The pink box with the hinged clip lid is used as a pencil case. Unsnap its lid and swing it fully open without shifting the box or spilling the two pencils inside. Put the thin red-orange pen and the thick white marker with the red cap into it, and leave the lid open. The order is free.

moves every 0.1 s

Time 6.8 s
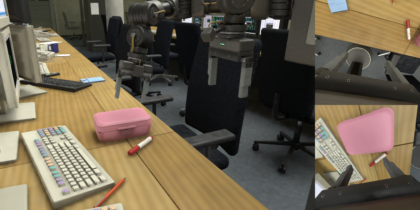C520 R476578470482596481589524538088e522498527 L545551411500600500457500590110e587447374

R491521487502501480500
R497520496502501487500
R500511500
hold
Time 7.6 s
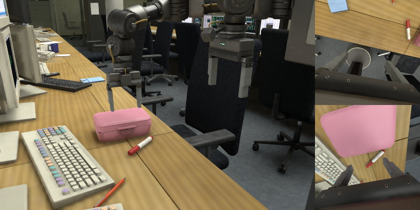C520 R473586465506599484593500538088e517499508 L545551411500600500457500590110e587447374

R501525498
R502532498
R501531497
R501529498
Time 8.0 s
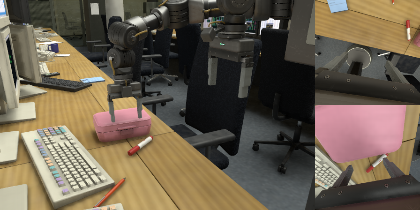C520 R473597465507599484593500538088e517506506 L545551411500600500457500590110e587447374

R501525499
R500518501
R499511502
hold
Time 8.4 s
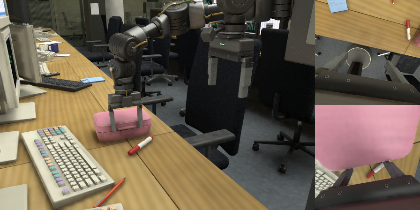C520 R473605465506599484592500538088e517511503 L545551411500600500457500590110e587447374

hold
R500500500500500500478
hold
hold
hold
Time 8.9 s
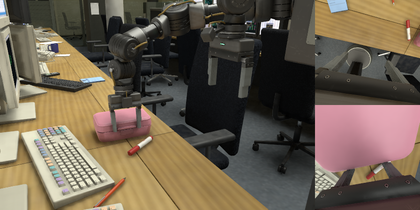C520 R473605465506599484593500538080e517511503 L545551411500600500457500590110e587447374

hold
hold
hold
R500500500500500500495
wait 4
R500497500500500500508
R500493500
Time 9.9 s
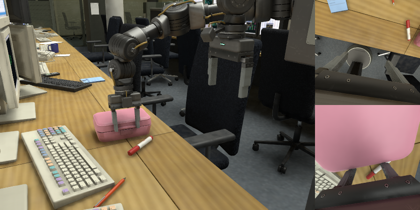C520 R473605465507599484593500538070e517511503 L545551411500600500457500590110e587447374

R500488500
R500483501
R500477503501500501500
R498471505
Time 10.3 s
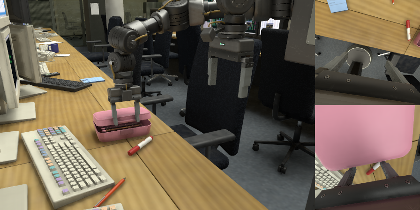C520 R473599465506599484593500538070e517507506 L545551411500600500457500590110e587447374

R496464510502500501500
R494462514
R493463519502499501500
R491466523e501475510
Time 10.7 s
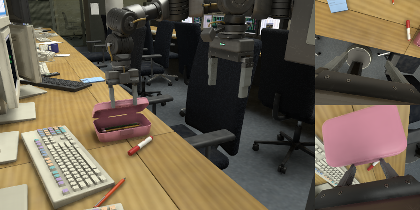C520 R470583472505599487592500538070e517498510 L545551411500600500457500590110e587447374

R489469528502500501500e502473508
R488473531e503475506
R486477534502500501500e502483504
R485481536502500501500e501491503
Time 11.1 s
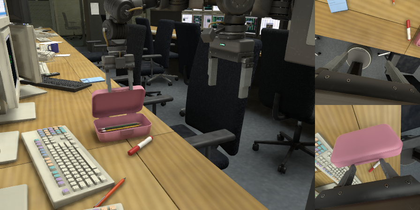C520 R465573484505599489592500538070e518489512 L545551411500600500457500590110e587447374

R485487537e500495500
R485492538502500501500
R486497536
R487501531502500501500
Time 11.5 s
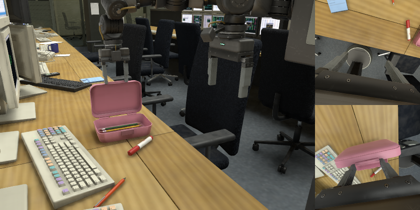C520 R459570499504599490592500538070e518488510 L545551411500600500457500590110e587447374

R490503526
R492504520
R494503514
R496503509501500501514
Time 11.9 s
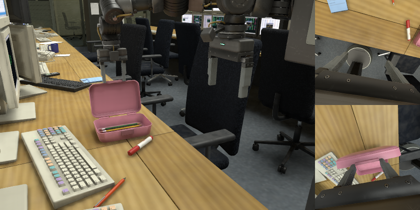C520 R456572507504600491592500538070e517493505 L545551411500600500457500590110e587447374

R498502504501500501513
hold
R500500500
hold
hold
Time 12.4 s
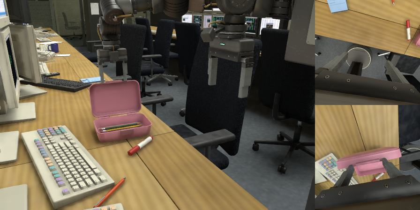C520 R456572507503600492592500538083e517493505 L545551411500600500457500590110e587447374

R499487501 L505500490
R499475500500500500460 L510500479
R501468489500496501460 L515499467
R505472474501490503460 L518499461
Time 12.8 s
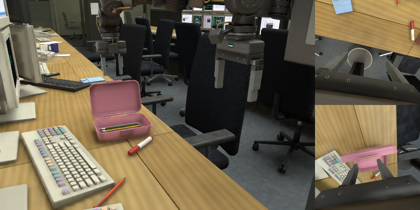C520 R456563505502600492591501542047e517488505 L549551402500600500457500590110e589445368

R508486457502482506467 L517500464
R508501445502475509500 L514500474
R508511441502471510500e504492514 L507500487
R507514442502470510500e502495503
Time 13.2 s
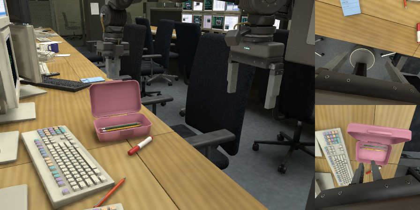C520 R459563484493600495571509570022e519482512 L554551393500600500457500590110e592442358

R507515445502469510500
R507515446501469510500
R507515448501469510500
R507515450502469511500
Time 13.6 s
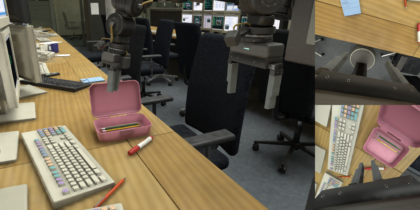C520 R462570463482598492533514593022e518482508 L554551393500600500457500590110e592442358

R507515452502469511500
R507515451502468511500
R507516451502469510500
R507516451502469510500e498505478
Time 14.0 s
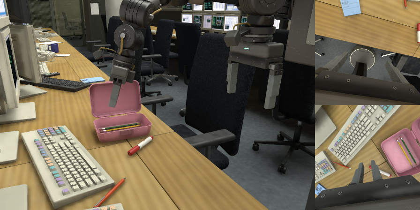C520 R465576443472595485489513599022e517485501 L554551393500600500457500590110e592442358

R507516451502469511500e498510479
R508516452502469511500e498515480
R508518450502469511500
R508519448502469511500
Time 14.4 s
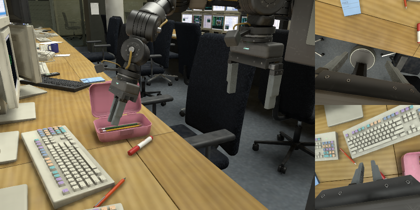C520 R468583423467591474447505585022e516490491 L554551393500600500457500590110e592443358

R509521446502469510500
R509523444502469510500e502525467 Le500499500
R509526444501471510500
R509529448501474509500
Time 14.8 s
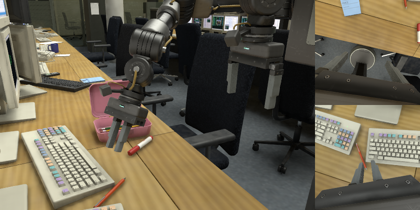C520 R472592401468587463417494556022e517499477 L554551393500600500457500590110e592442359

R507528460501479507500
R505523472501485505500e508526480
R502514487500493503500
hold
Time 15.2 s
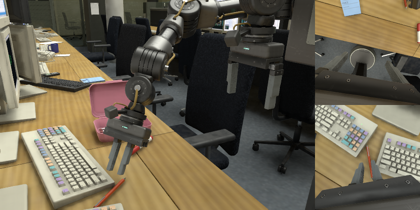C520 R474601391470586459409488540022e520508467 L554551393500600500457500590110e592442359

hold
hold
hold
R494507492500502500500
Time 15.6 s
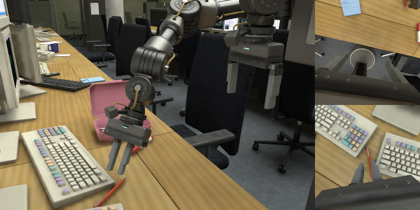C520 R474600392470586458409488541022e520508468 L554551393500600500457500590110e592442359

R488514484500503500500
R486521480500503500500
R485523482500503501500
R488526486
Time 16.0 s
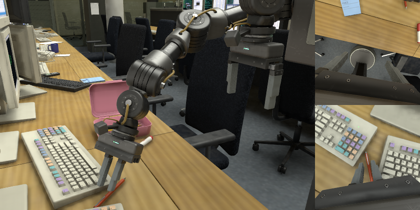C520 R468608385469586460411488544022e527518455 L554551393500600500457500590110e592442359

R491524490e534540460
R493518493e531534469
R496511495e522526482
R499504496e510512493
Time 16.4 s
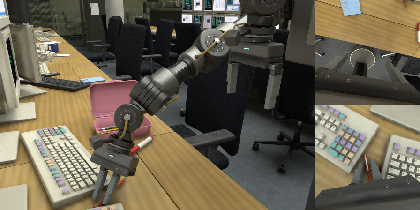C520 R465615382468586460411488544022e538531443 L554551393500600500457500590110e592442359

Re504505498
R500501499500500500485e501502500
Re501501500
hold
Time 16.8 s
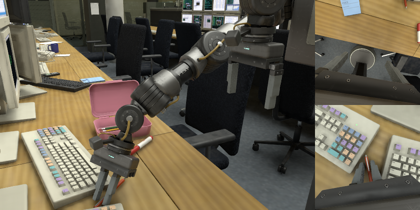C520 R466615381468586460411488544020e539532442 L554551393500600500457500590110e592442359

hold
hold
hold
R500501500500500500497
hold
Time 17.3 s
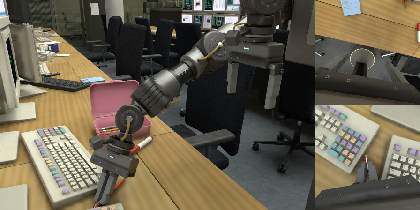C520 R466615381468586460411488544008e539532442 L554551393500600500457500590110e592442359

hold
hold
R501491504
R504480507e465454526
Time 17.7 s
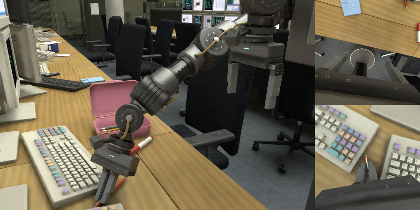C520 R466614382468586460411488545008e537530444 L554551393500600500457500590110e592442359

R505465512500501500500e461448540
R507459520500503499500
R503460536499506499500
R501470552498509499500
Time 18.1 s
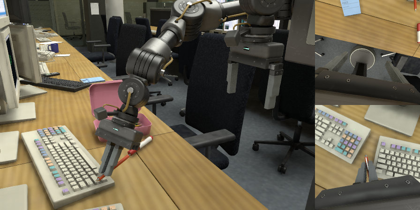C520 R468599393466586461414488550008e523510461 L554551393500600500457500590110e592442359

R498480563498513498500
R498485567498515497500
R498488569498517497500
R498490568498517497500
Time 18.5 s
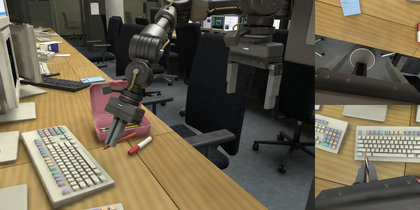C520 R467593419460586467426492567008e516501487 L554551393500600500457500590110e592442359

R498491569498518497500
R498494569498518497500e504490555 Le500500500
R498495569498517498500e507492553
R498496569498517498500e509494552
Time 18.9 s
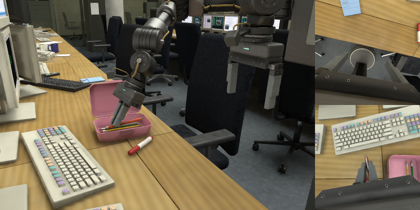C520 R466591443456586473442496581008e517498510 L554551393500600500457500590110e592442358

R499500568498516498500e513498550
R499503565498514498500e514498545
R499510554499511498500e512504535
R500515538499507499500e509507524
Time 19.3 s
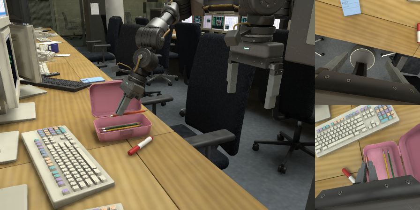C520 R465593470454586480460500592008e522497528 L554551393500600500457500590110e592442359

R500514521500504500500e505508510
hold
hold
hold
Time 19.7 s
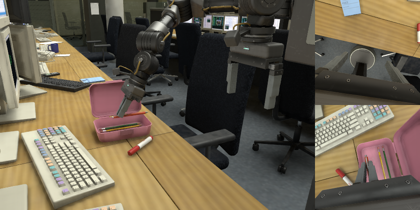C520 R465596473453586481462500592008e524499531 L554551393500600500457500590110e592442359

hold
R498511497
R495522495500501500500
R493529494
